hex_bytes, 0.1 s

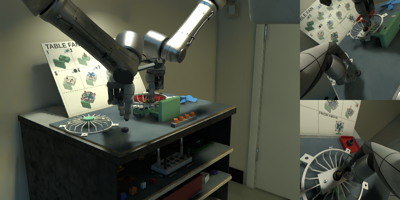R 5 284 1146, -1 100 -1, 7 1 100, 7, tips 16 32 134, 18 63 135, 7 48 71, -11 44 63. L -83 278 925, 0 100 0, 38 0 -92, 19, tips 14 -26 134, 16 -75 135, 7 -46 80, -11 -44 71. Camera 346, 0 25 97, 100 2 0

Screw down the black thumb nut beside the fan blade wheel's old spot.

8017FF8007F87FA81DFFF8008008008008008008008017F47FF80B7F37FF800800800800800D1D800800800800800800800800800800800800
